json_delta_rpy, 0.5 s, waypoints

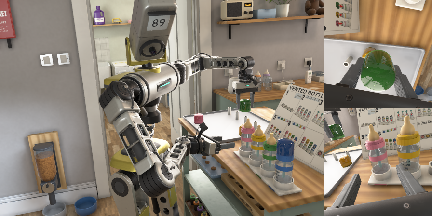R 309 138 98, 56 81 -14, 82 -57 0, 70. L 319 423 175, 0 0 -100, -81 -59 0, 55. Base. Camera 647 -977 598, -47 83 -28, 88 48 -6

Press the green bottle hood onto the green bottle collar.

{"right": {"position": {"x": 0.0, "y": 0.0, "z": 0.1}}, "left": {"position": {"x": 89.4, "y": -167.9, "z": 52.2}, "rotation": {"roll": -0.2, "pitch": 0.0, "yaw": -0.1}, "grip": 0.41}, "base": {"forward": -0.1, "left": 0.0, "turn_left": 0.0}}
